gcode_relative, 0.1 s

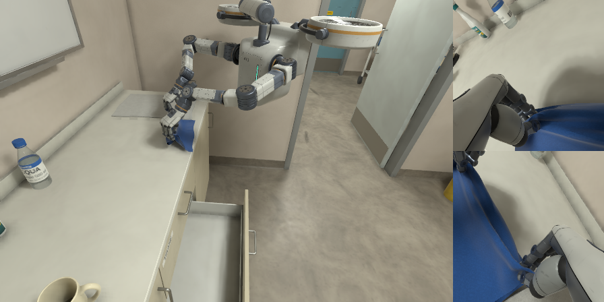R 416 -249 960, 2 0 -100, 100 -6 2, 0, tips 15 32 123, 21 46 124, 5 46 125, -12 47 122, -28 49 109. L 546 -59 959, 2 -1 -100, -100 8 -2, 0, tips 16 -31 124, 21 -45 124, 4 -44 123, -12 -47 122, -28 -49 109. Camera 987 815 1570, -55 -60 -59, -75 66 4

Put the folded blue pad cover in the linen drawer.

T1 G91 G1 X-7.0 Y9.5 Z14.0 A0.4 B0.0 C0.2 S0.0
T2 G91 G1 X-6.8 Y9.0 Z14.3
